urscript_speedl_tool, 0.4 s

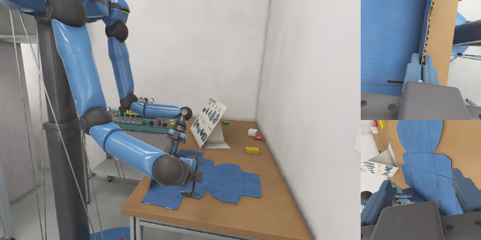R 67 373 664, 40 51 76, -15 86 -49, 92. L -35 451 1033, -31 88 -35, -94 -22 28, 7. Base. Camera 507, 1 25 97, 100 -3 0

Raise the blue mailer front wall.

speedl(in_tool([0.027, 0.008, -0.023, 0.02, 0.12, 0.31]), a=5) # right
rq_move(6) # right
speedl(in_tool([-0.003, 0.024, 0.000, 0.40, -0.02, 0.19]), a=5) # left
rq_move(254) # left
set_base([0.000, 0.000, 0.000])
